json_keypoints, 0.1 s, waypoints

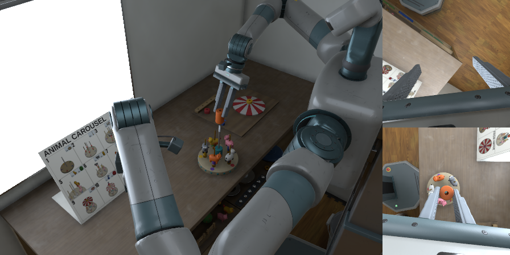R 461 -98 1021, 10 29 -95, 95 -31 1, 32. L 384 482 1154, 0 0 -100, -55 83 0, 128. Base. Camera 19 877 1818, 39 -67 -63, -86 -50 -1
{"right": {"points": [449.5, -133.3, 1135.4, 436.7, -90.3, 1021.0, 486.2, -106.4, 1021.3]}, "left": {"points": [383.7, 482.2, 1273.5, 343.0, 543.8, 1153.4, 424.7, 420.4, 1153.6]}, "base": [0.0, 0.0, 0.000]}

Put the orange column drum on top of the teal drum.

{"right": {"points": [447.6, -129.2, 1127.5, 438.5, -87.0, 1013.4, 480.0, -100.4, 1013.5]}, "left": {"points": [384.9, 481.6, 1273.6, 343.9, 543.9, 1153.9, 424.2, 419.5, 1153.3]}, "base": [0.2, 0.0, 0.001]}
